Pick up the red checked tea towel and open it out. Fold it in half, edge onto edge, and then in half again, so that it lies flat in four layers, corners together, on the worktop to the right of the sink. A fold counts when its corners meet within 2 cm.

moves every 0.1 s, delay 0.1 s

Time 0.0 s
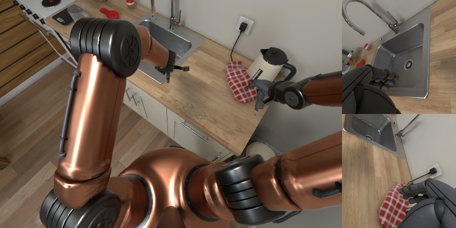C565 R579635331500600500488500599081t513490603i518589604m503589605r489590602e580526265 L494655380500600500512500401080t513510603i518411604m503411605r489410602e470553309 E493564

hold
E489496
E464485
E433471
E409461
E405459
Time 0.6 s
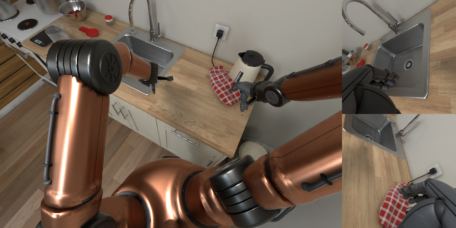C560 R560637343500600500471500596081t513490603i518589604m503589605r489590602e573527277 L468656376500600500529500404080t513510603i518411604m503411605r489410602e457554301 E483560

E424468
hold
hold
hold
hold
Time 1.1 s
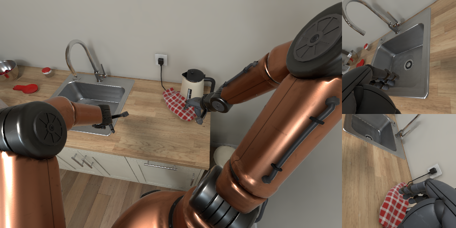C553 R523639355500600500443500582081t513490603i518589604m503589605r489590602e555529296 L425659358500600500557500418080t513510603i518411604m503411605r489410602e438557283 E465552

hold
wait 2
R500501500 L500501500
R500506500e500507500 L500506500e500507500
R500514500e500515499 L500514500e500515500
R500521499e500521501 L500521499e500521500
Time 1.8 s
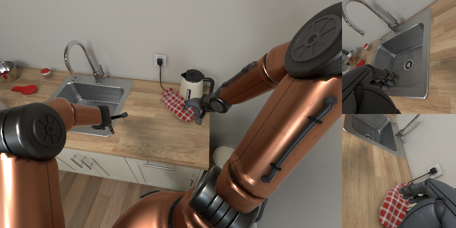C553 R522639355500600500442500582081t513490603i518589604m503589605r489590602e555530297 L425659358500600500558500418080t513510603i518411604m503411605r489410602e438557283 E464552

R499526499e501523505 L500525499e501523502
R499524500e501522504 L500524500e501522502
R500520500e500520501 L500520500e500521500
R500519500e500520500 L500519500e500519500
R500519499e500520500 L500519499e500520500
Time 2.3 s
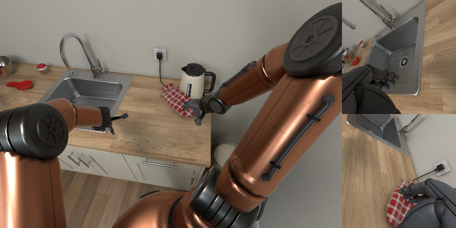C553 R522641355500600500442500582081t513490603i518589604m503589605r489590602e555530298 L425661357500600500558500418080t513510603i518411604m503411605r489410602e438558283 E464552

R500514499e498517495 L501514500e499516498
R500507500e498510494 L500506500e499509497
hold
hold
hold
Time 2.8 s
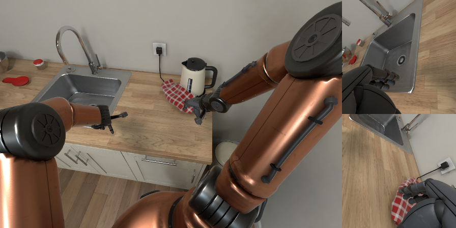C553 R522639355500600500442500582081t513490603i518589604m503589605r489590602e555529297 L425658357500600500558500418080t513510603i518411604m503411605r489410602e438557283 E464552

hold
R499503506501506502500t500504501i500496501m500495500r500495500 L498499500501506500500
R498505513501512504500t500511501i500488501m500488500r500488500 L497497501502512500500
R498507515501513504500i500487501m500488500r500488500 L496497501503514499500
R498508518501516504500t500512500i500489500m500488500r500489500 L495497500503517499500
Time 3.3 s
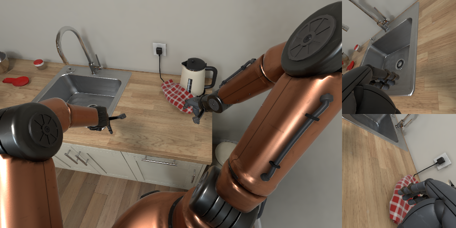C553 R522640358497600501450498586077t513494604i518583606m503584605r490584602e555531299 L424658358500600501550501414080t513510603i518411604m503411605r489410602e437556282 E464552

R498510524502521506500t500511500i500490500m500488500r500489500 L494496499504522499500
R498511527502524506500t500505500i500498500m500498500r500494500 L493495500505524499500
R498511526502525506500t501518498i500490499m500495499r500495500 L492494501505525499500
R498511525502525507500t500504500i500498500m500498500e485512524 L493493501505526499500
R499512526502524507500t501519497i500488499m500492499r500498500 L493494501505525499500
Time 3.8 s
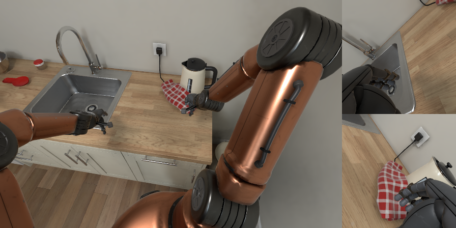C553 R520646371488599507487492599048t513510604i518570606m503572605r490570602e551536311 L421656358504600508512508401080t513510603i518411604m503411605r489410602e417558275 E464552

R499513527503524506500t500495500i500501500m500498500 L493494502505525499500
R499514527503524506500 L493494501505525499500
R498513527502524507500 L492494501505525499500
R498513526502524507500 L493495502504525499500
R497514526502523507500 L493495502504525499500e493521504
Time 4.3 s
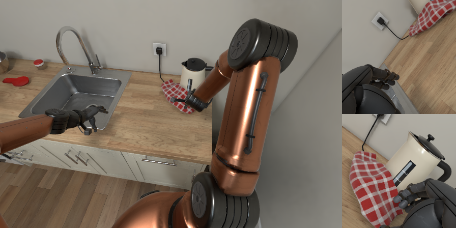C553 R519653386481596518534489593042t513512604i518567605m503567605r490568602e542545324 L417653359510598514464517408080t513510603i518411604m503411605r489410602e401568268 E464552

R496516527502521506500 L493495501505525499500e496522507
R494521528502517504500 L493495501505525498500
R490528528501510503500 L493495501504525498500
R491524522501505501500 L495496501503519499500
R496512510 L498498500502509500500
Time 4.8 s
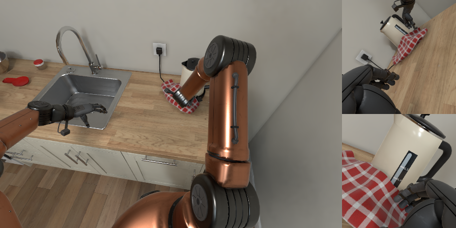C553 R516664402479594528565492576044t513511604i518567605m503567605r490568602e533559336 L413650360520597515426525437080t513510603i518411604m503411605r489410602e400581272 E464552

hold
hold
R500499499
hold
R501500499
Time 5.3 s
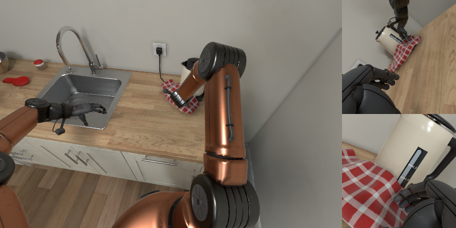C553 R515667405480593529566491575044t513511604i518567605m503567605r490568602e531563338 L413649360521597516421526444080t513510603i518411604m503411605r489410602e400584274 E464552

R511502494500497500500
R520505489500494500500
R519507490500494501500
R513509495500495501500
R505513500
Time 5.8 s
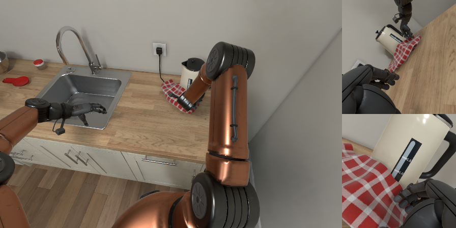C553 R521670401477593528561491579044t513511604i518567605m503567605r490568602e537562337 L413649360521597515422526444080t513510603i518411604m503411605r489410602e400584274 E464552

R500515503
R497516503
R496515503e499515506
R497509502e500510504
Re500502501
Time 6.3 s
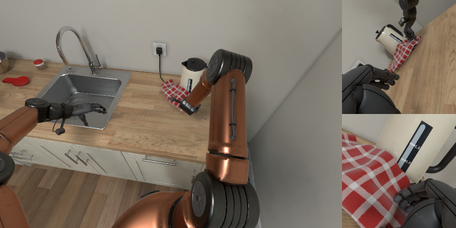C553 R522677402477593527559492580044t513511604i518567605m503567605r490568602e538570340 L413649360521597515422526444080t513510603i518411604m503411605r489410602e401584273 E464552

hold
hold
hold
Rt500505500i500495500m500496500r500495500
hold
Ri500495500m500496500r500495500
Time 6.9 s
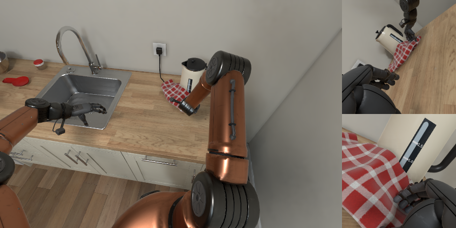C553 R521679403477593527559492580040t513513604i518565605m503565605r490566602e538570341 L413649360521597515422526444080t513510603i518411604m503411605r489410602e401584274 E464552

Rt500504500i500495500m500496500r500495500
Ri500495500m500496500r500495500
Rt499503500i500495500m500496500r500495500
Rt499503500i500495500m500496500r500495500
Rt500503500i500495500m500496500r500495500
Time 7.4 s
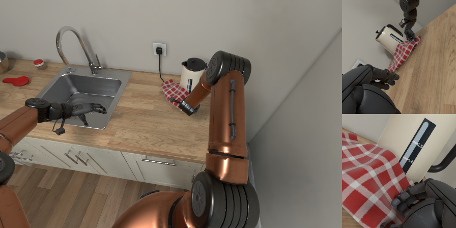C553 R521679403477593527559492580028t513518604i518557605m503560605r490559602e538570341 L413649360521597515422526444080t513510603i518411604m503411605r489410602e401584274 E464552

Rt500504500i500495500m500496500r500494500
Ri500495500m500496500r500494500
Rt500504500i500495500m500496500r500494500
Rt500504500i500494500m500496500r500494500
Rt500504500i500494500m500496500r500494500
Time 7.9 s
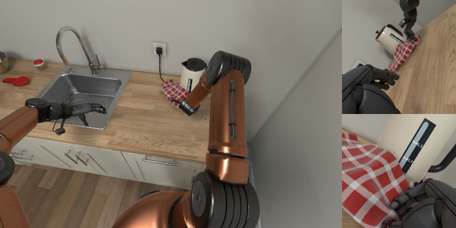C553 R521679403477593527559492580019t513521604i518551606m503554605r490551603e538570341 L413649360521597515422526444080t513510603i518411604m503411605r489410602e401584274 E464552

Rt500504500i500494499m500496500r500494500
Rt500505500i500493499m500496500r500494499
Rt500505500i500494499m500496500r500494499
R500498499t500506500i500495499m500496500r500494499
R500491498t500507499i500494498m500495500
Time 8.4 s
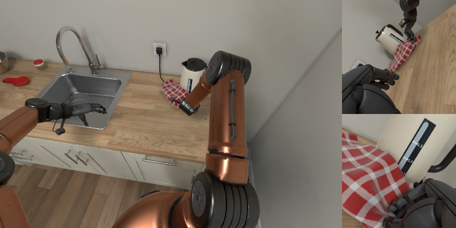C553 R521678403477593527559492580008t513525605i518544606m503547605r489542602e538570341 L413649360521597515422526444080t513510603i518411604m503411605r489410602e401584274 E464552

R500483497t500504499m500495500r500497500
R498475494t500502499m500495500
R497467492i499499500m500494500
R497460490t500504500m500496500
R496460490t502520494i498490496m500496497
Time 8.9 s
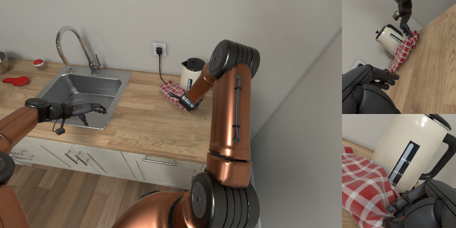C553 R520665400477593527559491580005t513525605i518544606m503541606r489538602e538561336 L413649360521597515422526444080t513510603i518411604m503411605r489410602e401584273 E464552

R498476494t504535484i497480490m501492494
R500493498t506542475i497474485m502488492
hold
hold
Ri497474485m502486492
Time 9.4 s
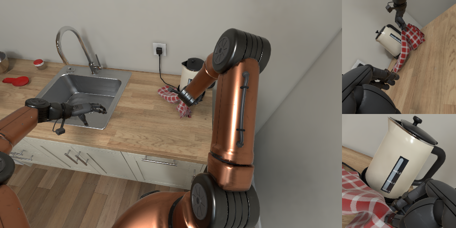C553 R520657398477593527559492580000t513530604i518543606m502542606r489538602e537551330 L413649360521597515422526444080t513510603i518411604m503411605r489410602e401584273 E464552

Rm503486492
hold
R500499500
hold
hold
hold
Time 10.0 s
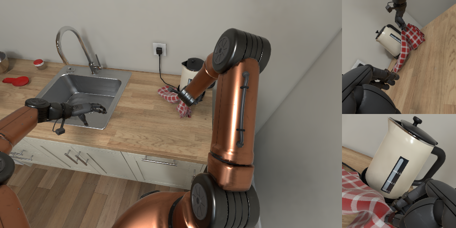C553 R520657398477593527559491580000t513531604i518543606m503542606r489538602e537551330 L413649360521597515422526444080t513510603i518411604m503411605r489410602e401584274 E464552

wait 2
R495476490
R489452481
R487443478502498500500i497473485
R487444479505495500500
R488445484508493501500t505539476
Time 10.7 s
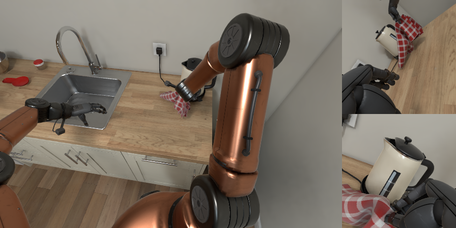C553 R516640392476593528558490581000t514531604i518544606m503542606r489538602e537539319 L413649360521597515422526444080t513510603i518411604m503411605r489410602e401584274 E464552

R488445489510491501500t505540475m502485491
R488444491511489501500
R488443492513488501500
R488443492513488501500
R489443492513488501500
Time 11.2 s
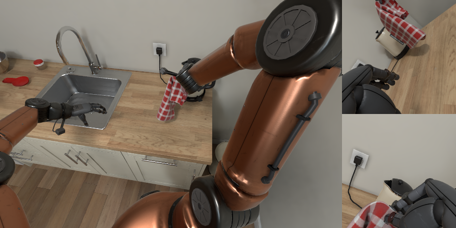C553 R508609386469586541543474586000t514531604i518543606m503542606r489538602e544526297 L413649360521597515422526444080t513510603i518411604m503411605r489410602e401584274 E464552

R488442491513488502500
R488442491513488502500
R487443493512490501500
R487447495510492501500
R486452496508495501500
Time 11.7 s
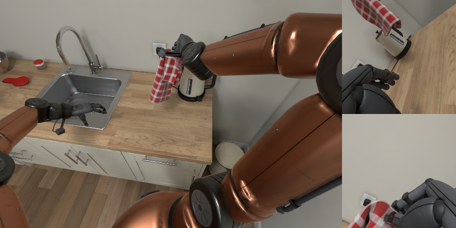C553 R501577382457573553525453585000t515531604i518544606m503542606r489538602e550522277 L413649360521597515422526444080t513510603i518411604m503411605r489410602e400584274 E464552

R485456496507497501500e497498485
R485457497506498501500e494497488
R485457498506498501500e493497491
R485457498506498501500e493498492
R487457497505499501500e493498492
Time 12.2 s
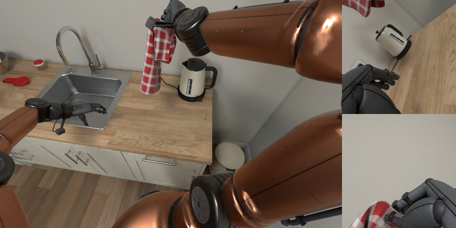C553 R493552380453565559520443579000t515531604i518544606m503542606r489538602e549521269 L413649360521597515422526444080t513510603i518411604m503411605r489410602e401584274 E464552

R487457496505499501500
R486456496506499501500
R485457497506499500500
R486460498505499500500
R492476499503499501500
